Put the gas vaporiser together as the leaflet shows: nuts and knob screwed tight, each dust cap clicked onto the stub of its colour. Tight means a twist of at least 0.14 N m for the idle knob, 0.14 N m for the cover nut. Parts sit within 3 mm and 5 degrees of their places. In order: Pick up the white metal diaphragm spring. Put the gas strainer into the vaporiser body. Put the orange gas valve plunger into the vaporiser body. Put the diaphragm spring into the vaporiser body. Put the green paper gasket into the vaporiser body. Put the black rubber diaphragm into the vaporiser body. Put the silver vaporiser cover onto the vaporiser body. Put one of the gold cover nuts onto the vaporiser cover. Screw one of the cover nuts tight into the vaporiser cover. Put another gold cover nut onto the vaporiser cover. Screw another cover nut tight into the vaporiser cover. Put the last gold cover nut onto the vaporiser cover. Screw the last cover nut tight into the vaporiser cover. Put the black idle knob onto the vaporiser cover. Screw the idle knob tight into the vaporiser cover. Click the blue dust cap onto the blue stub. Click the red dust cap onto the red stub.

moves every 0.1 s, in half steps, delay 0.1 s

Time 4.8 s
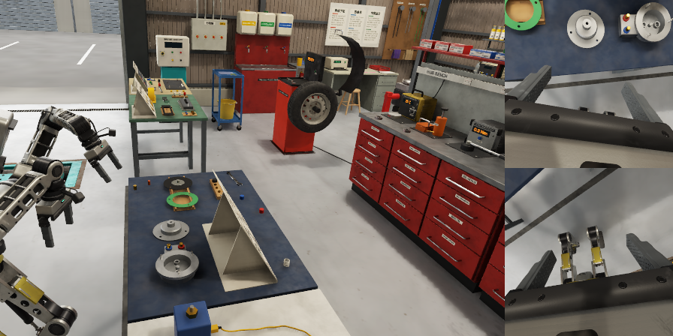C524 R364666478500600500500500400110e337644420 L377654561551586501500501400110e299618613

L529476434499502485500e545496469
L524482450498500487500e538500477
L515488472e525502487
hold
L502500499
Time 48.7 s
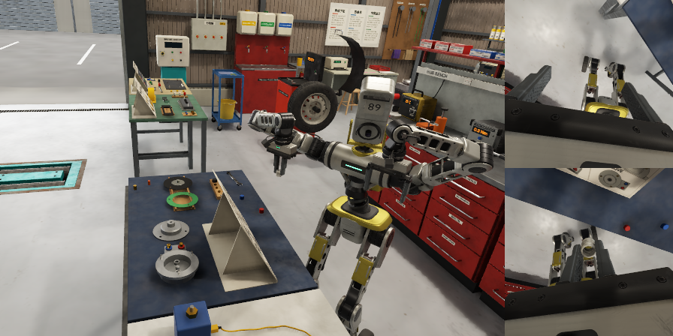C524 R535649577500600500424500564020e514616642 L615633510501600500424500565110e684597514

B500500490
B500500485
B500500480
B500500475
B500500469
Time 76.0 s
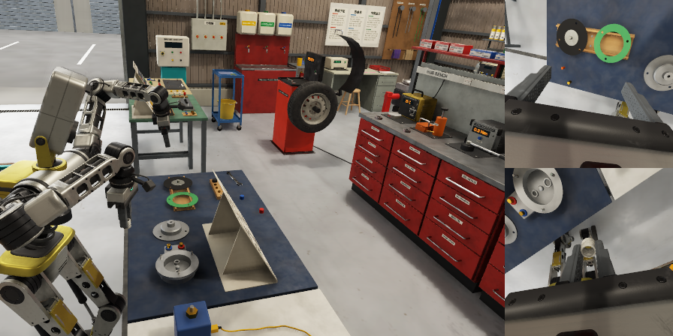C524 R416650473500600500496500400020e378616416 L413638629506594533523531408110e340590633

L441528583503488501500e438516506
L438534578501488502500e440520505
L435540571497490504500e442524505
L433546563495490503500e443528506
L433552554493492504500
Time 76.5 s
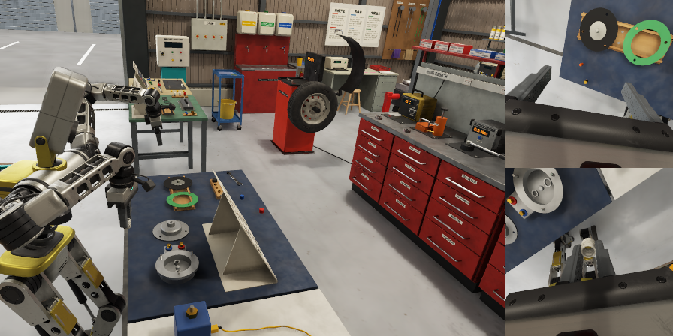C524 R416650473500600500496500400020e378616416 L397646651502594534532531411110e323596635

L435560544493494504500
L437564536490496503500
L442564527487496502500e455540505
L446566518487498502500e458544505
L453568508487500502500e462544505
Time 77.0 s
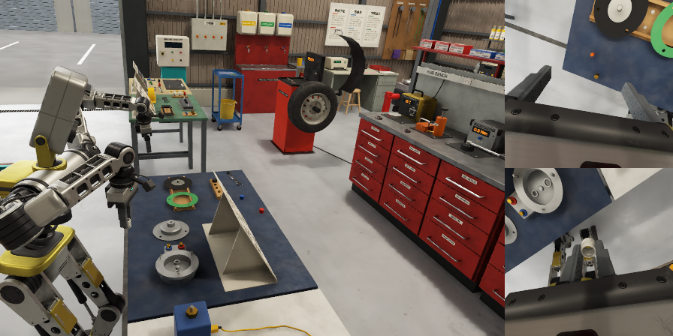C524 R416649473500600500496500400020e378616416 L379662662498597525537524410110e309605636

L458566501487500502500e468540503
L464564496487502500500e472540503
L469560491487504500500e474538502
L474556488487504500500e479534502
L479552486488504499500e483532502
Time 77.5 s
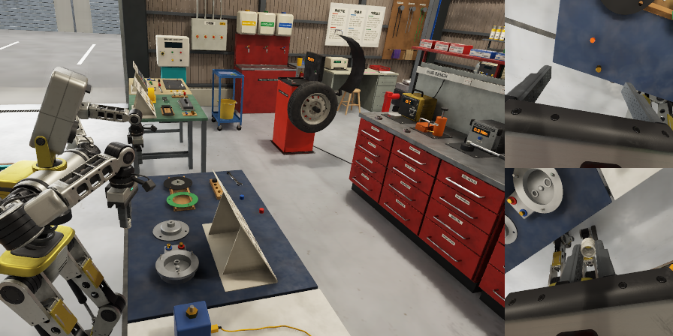C524 R416649473500600500496500400020e378616416 L369680662498599513535512407110e300617637

L485546483488504499500e486532503
L487540484491504500500e487528502
L490532485493504499500e489524501
L494526487493502499500e491518500
L496520491495502498500e496512500
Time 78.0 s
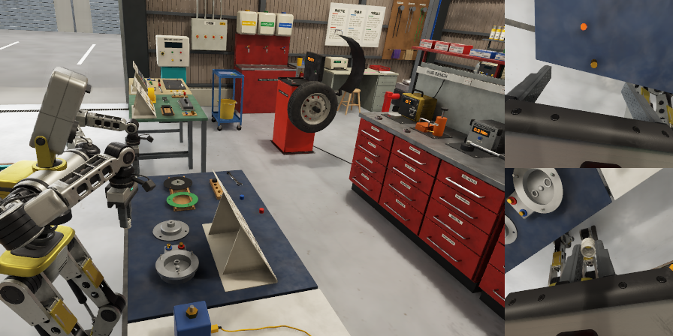C524 R416649473500600500496500400020e378616416 L364692658499600503531503405110e296625637

L496512493e495508498
L498504496
hold
hold
R505502493500506500500 L500504500498500501460
R510504484500514500500 L500508500498500501460
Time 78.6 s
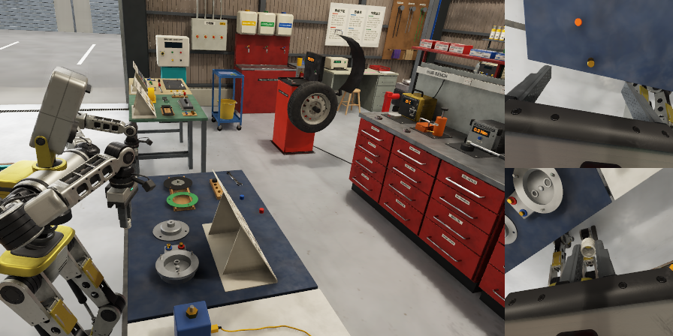C524 R416649473500600500496500400020e378616416 L364695657500600501531501405110e295626637

R514506475500524500500 L499510498500500500460
R516508470500530500500 L499510498500500500460
R519508466500532500500 L499512498500500500468
R521506465500532500500 L500514500
R519504466500532500500 L499516498
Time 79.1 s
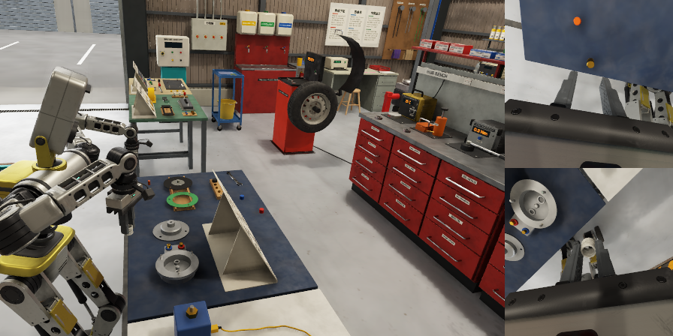C524 R420651467500600501474500403020e376618414 L364698657500600500531500405036e296627638

R519504466499532498500 L499514498
R519506466499532498500 L502514499
R519506466500532500500 L502514499
R519508466500532500500e490500494 L502514499
R519508466500532500500 L501514497
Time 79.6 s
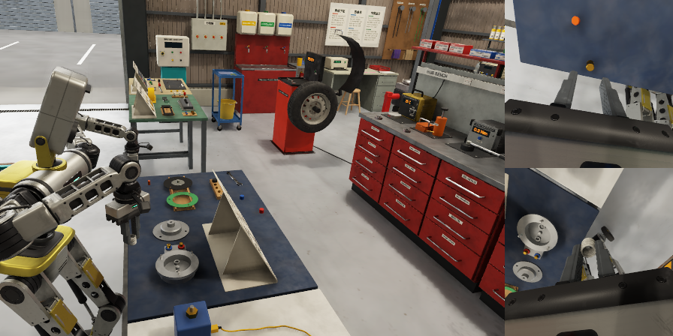C524 R425652457500600501446501416020e374620411 L364702656500600500531500405036e297627639

R519508466500532500500 L501512497
R518508464498532501500 L501512497
R518508464497532499500 L501514497
R517508467499532498500 L499514498
R515508468500532500500 L499514498
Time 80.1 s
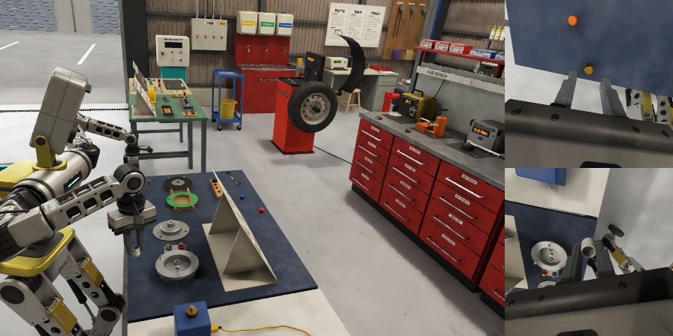C524 R430655448500600500424500436020e372621410 L364705656500600500531500405036e297628639

R514506466500532500500 L500514500
R518506464500532500500 L500514500
R520508468500530500500 L500514500
R518508473499526498500 L499510498
R512504480499518498500 L500508500
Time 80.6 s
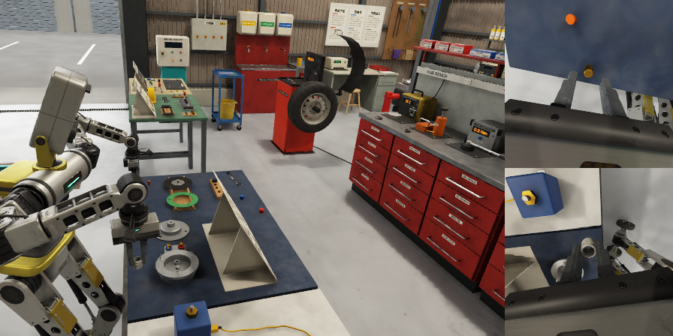C524 R435657439500600500408500461020e372623409 L364709655500600500531500405036e298628640

R506502490500510500500 L498504501e498510501
R501500497 Le497506499
L500500500
hold
L500500500500500500494
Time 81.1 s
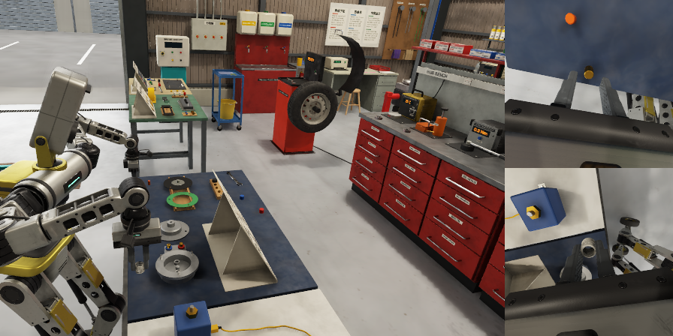C524 R436657436500600500405500470020e372623409 L364710655500600500530500405036e298629640

L500504500
L499510498
L499512498
L500512500
L500512500
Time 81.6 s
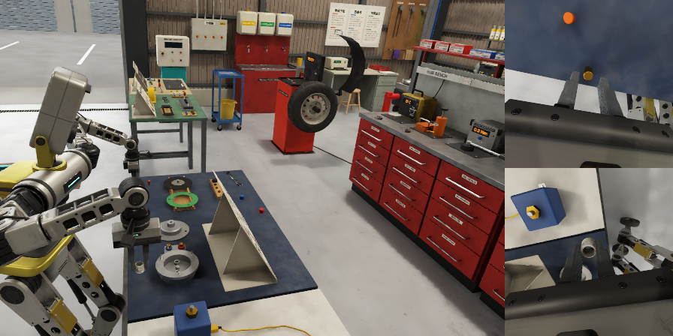C524 R436657436500600500405500469020e372623409 L364712655500600500530500405030e299629641

L500512500
L500512500
L500512500
L500512500
L500508500
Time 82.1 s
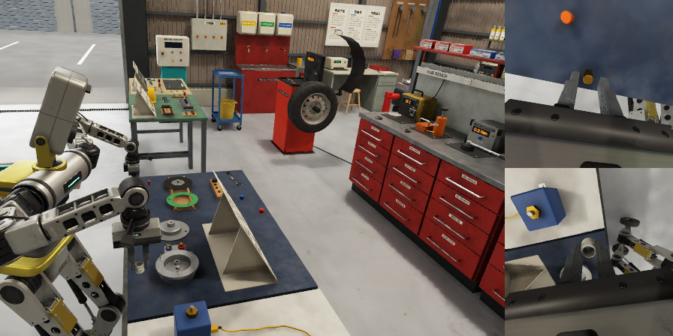C524 R436657436500600500405500469020e372623409 L364715655500600500530500405030e300630642

hold
hold
L500500500500500500496
hold
L500500500500500500496
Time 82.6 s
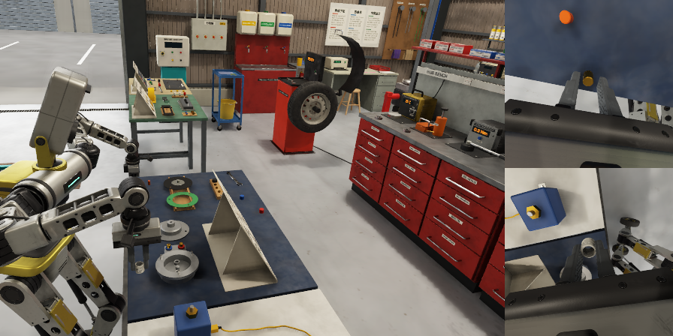C524 R436657436500600500405500469020e372623409 L364716655500600500530500405026e300630642

hold
L500500500500500500496
hold
L500500500500500500496
hold
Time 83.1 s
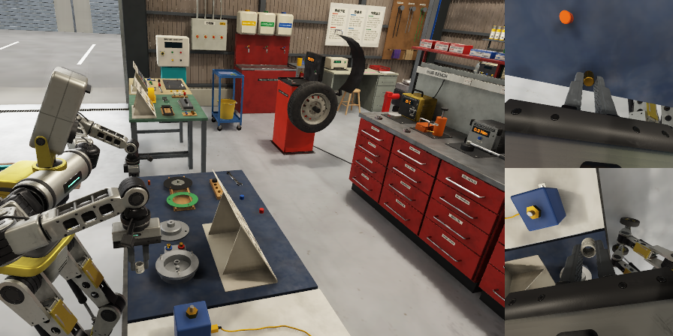C524 R436657436500600500405500469020e372623409 L364716655500600500530500405018e300630642

L500500500500500500496
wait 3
L500480500
L500458500
L501438497e479494484
L504430491
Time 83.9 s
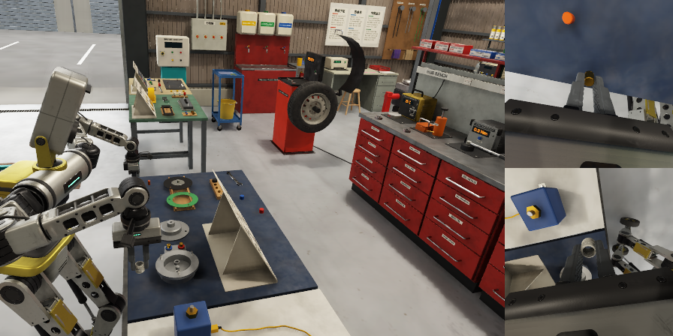C524 R436657436500600500405500469020e372623409 L364712655500600500531500405015e299629641

L518438478500506500500
L533456463500514500500
L548472449500520500500
L555482441500522500500
L559486435500522500500
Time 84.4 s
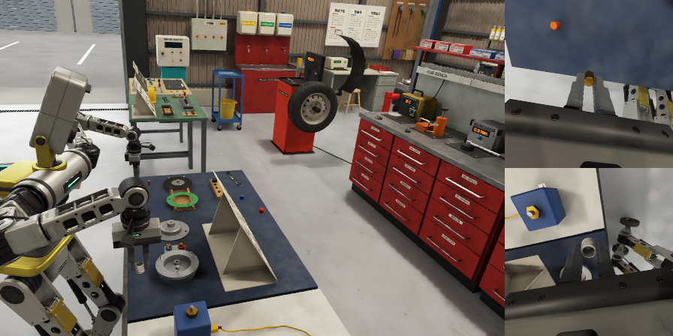C524 R436657436500600500405500469020e372623409 L370698648500600501522501402015e300627641

L561486434500522500500
L561486434498524501500
L562486436497524499500e581530537
L563484437499522498500e587536535
L563482437500522500500
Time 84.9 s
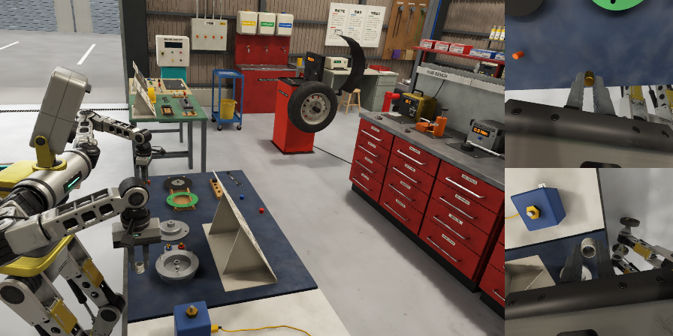C524 R436657436500600500405500469020e372623409 L386694630500600500500500400015e318632651

L562484436500522500500
L560488432500522500500
L553492427500524500500
L546494423500526500500
L541498421499526498500
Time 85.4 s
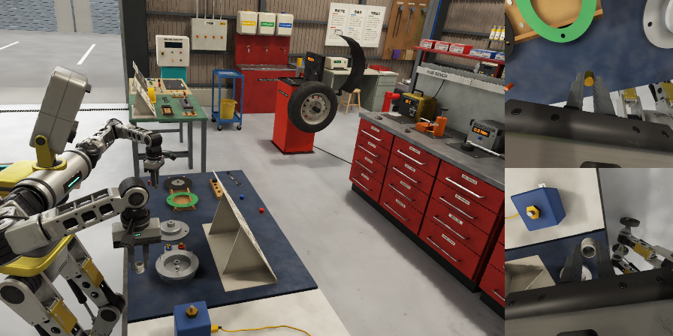C524 R436657436500600500405500469020e372623409 L402690612500600501479501402015e346643656

L537500417499528498500
L535500413500528500500
L535498413500528500500
L534500416500528500500e594520451
L536500419499526498500e582504450
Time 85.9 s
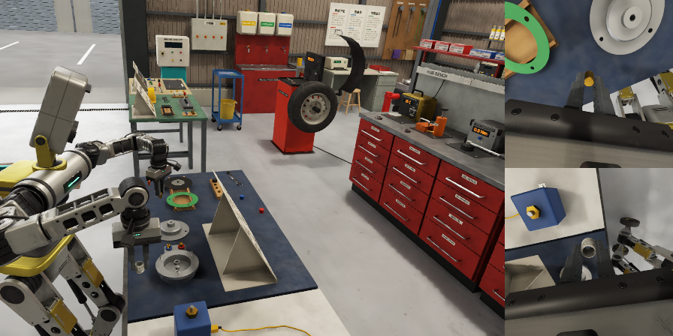C524 R436657436500600500405500469020e372623409 L412690589500600501455501411015e375653648

L533500419497526499500e577494444
L532504417498528501500e571484442
L534504416500528500500e570486434
L535502413499528498500e562482436
L534502416499528498500e554480435
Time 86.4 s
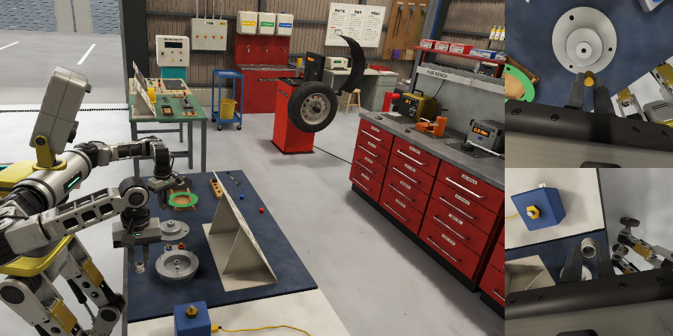C524 R436657436500600500405500469020e372623409 L422690567500600501434500425015e397652632

L533502419499528498500e551484427
Re498498501 L535500418500526500500
L536498415498526501500
L533498414497528499500
L531500415499528498500
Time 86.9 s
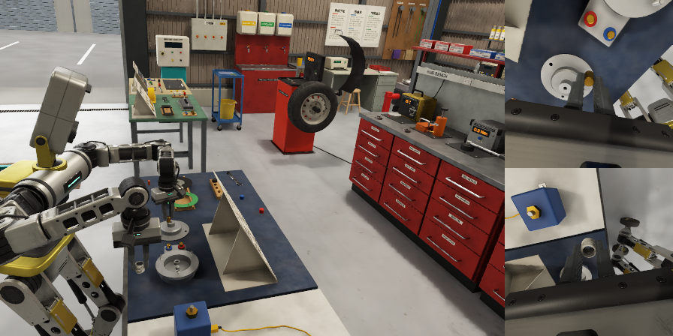C524 R436657436500600500405500469020e372622409 L431690544500600500417500444015e410648612

L532498417499528498500
L530500422500526500500
L527500437499522498500
L520498454499516498500
L511498477
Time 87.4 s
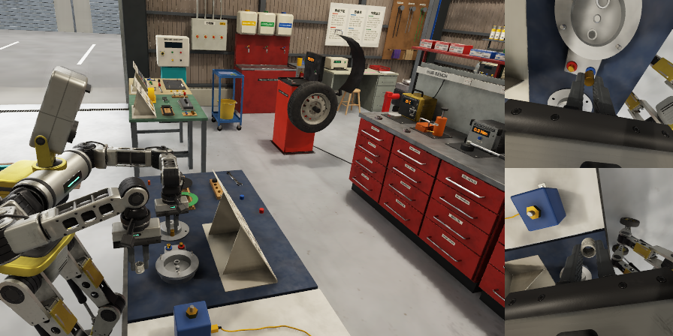C524 R436657436500600500405500469020e372622409 L439690523500600500406500466015e416647590

hold
hold
L501500502
L502500499
L506504486
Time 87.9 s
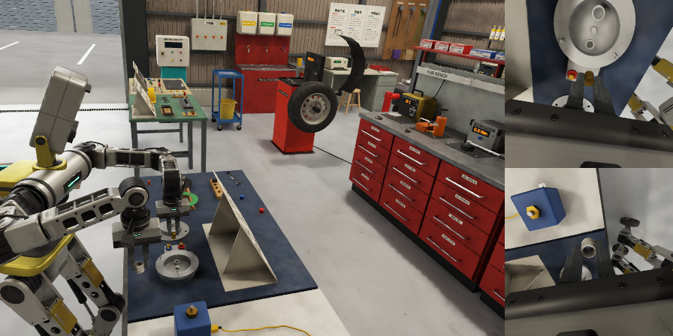C524 R436657436500600500405500469020e372622409 L440690520501600500405500469015e416647587

L510508470
L514516453
L519522439
L520524432
L518520433
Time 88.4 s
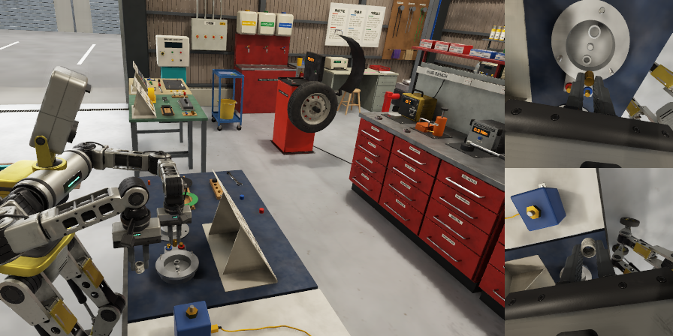C524 R436657436500600500405500469020e372622409 L443693511500600500405500469015e416647577

L517518445
L514514462
L508508480
hold
hold
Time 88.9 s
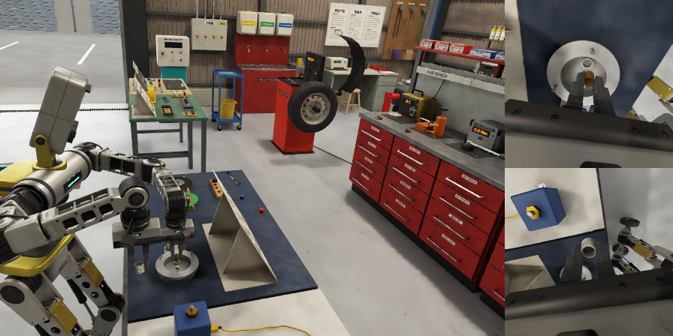C524 R436657436500600500405500469020e372622409 L447697498500600500405500469015e413648562

hold
L501508502
L503518501
L505528502
L506534504
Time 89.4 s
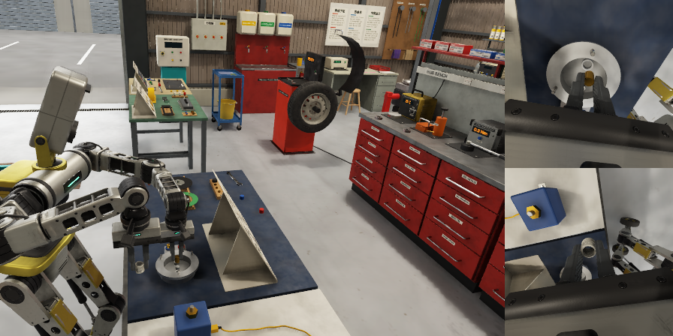C524 R436657436500600500405500469020e372622409 L448699498500600500405500469015e413649562

L504538503
L504536503
L501528502
L498522501
hold
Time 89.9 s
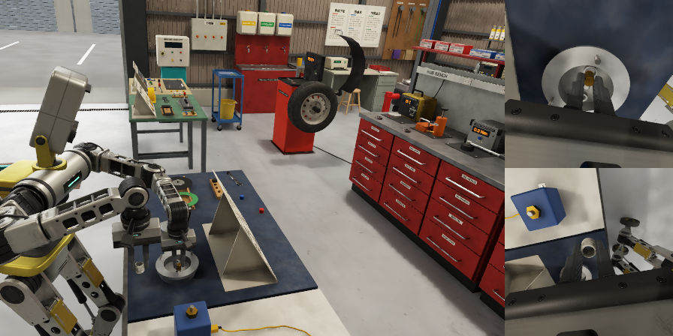C524 R436657436500600500405500469020e372622409 L448708499500600500405500469015e413654562

hold
L500500500
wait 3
L499502498
hold
L499504498
L499504498e501496497
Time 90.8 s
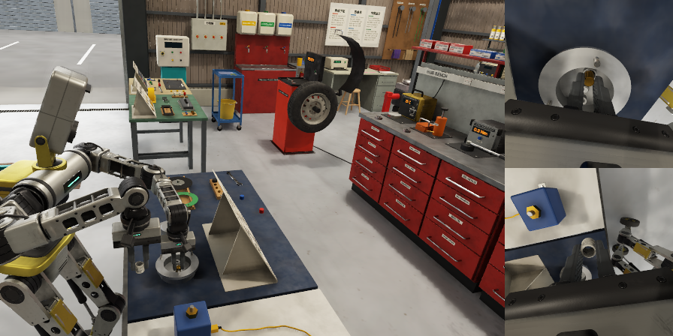C524 R436657436500600500405500469020e372622409 L448710499500600500405500469015e413655562

L500506500e502494499
L500506500
hold
L502506499
L502504499
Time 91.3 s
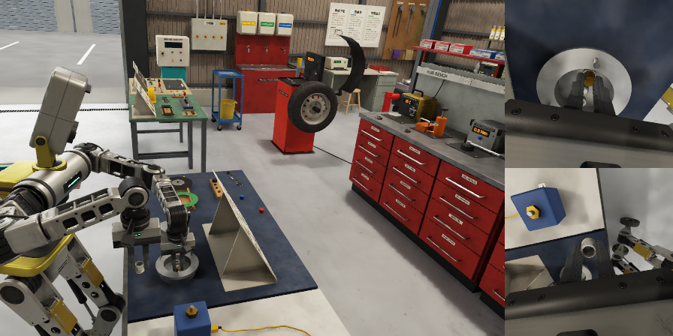C524 R436657436500600500405500469020e372622409 L448711499500600500405500469015e413654562

L502506499
L501506497
L501504497
L502504499
L500506500
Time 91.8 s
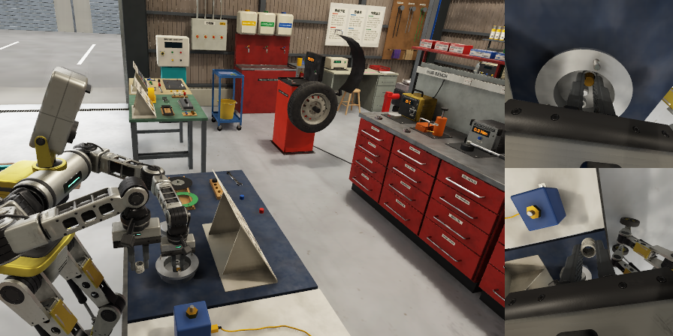C524 R436657436500600500405500469020e372622409 L448712499500600500405500469015e413655561

L500506500
L500508500
L500500500
hold
hold
hold
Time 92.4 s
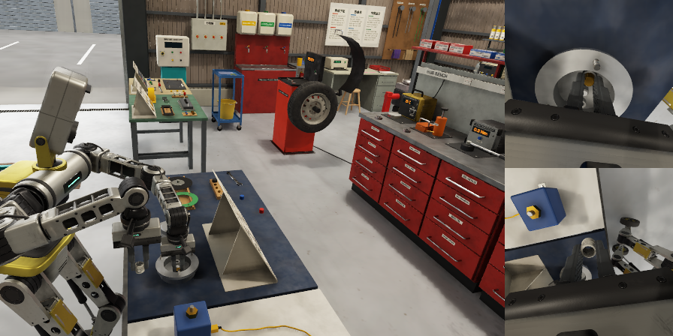C524 R436657436500600500405500469020e372622409 L448712499500600500405500469015e413655562

hold
hold
hold
L500504500
L500508500
L500512500
L500514500
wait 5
L501508502
L501506502501500502514
L501506502500500500506
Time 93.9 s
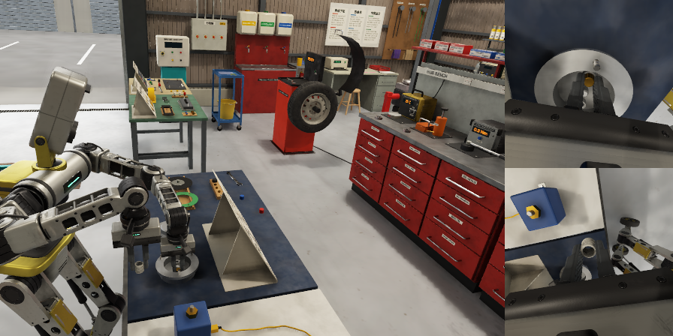C524 R436657436500600500405500469020e372622409 L448713499501600500405501469015e413655562

L500504500
L500500500500500500496
L500496500
L499486498
L501470497
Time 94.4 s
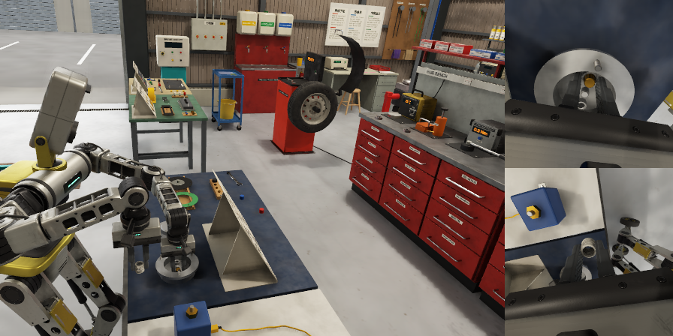C524 R436657436500600500405500469020e372622409 L448713499500600500405500469023e413656562

L501454497
L500444500
L498450501500500500497
L499462503500500500497
L498480501
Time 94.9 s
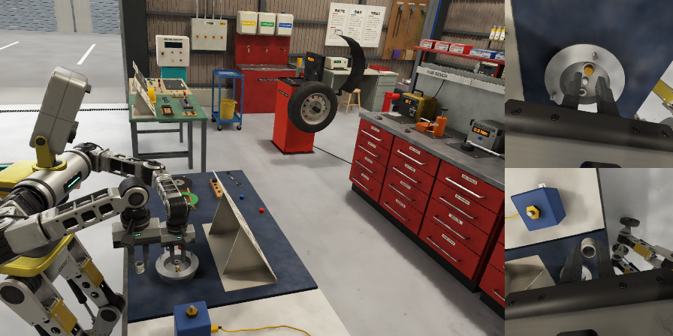C524 R436657436500600500405500469020e372622409 L448702498500600500405500469023e413650562

hold
L500500500
hold
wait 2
L493498517500496500510
L485494537500490500500
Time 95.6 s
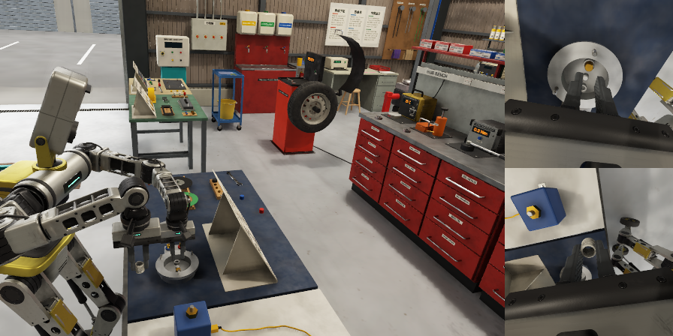C524 R436657436500600500405500469020e372622409 L448699499500600500405500469020e414649562

L479492560500482500500e514498573
L472490574500478500500
L470490582501476502500
L469492585501476502500
L467492586501476502500
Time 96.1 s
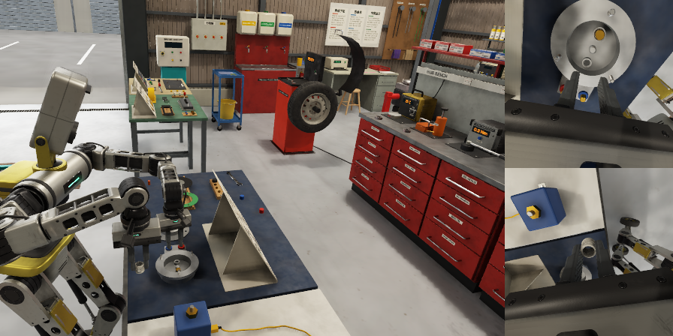C524 R436657436500600500405500469020e372623410 L442697515501600500411501454030e416650582

L465492587501476502500
L464492589501476502500
L465492591501476502500
L465492591501476502500e468498588
L466494589501476502500e463494586
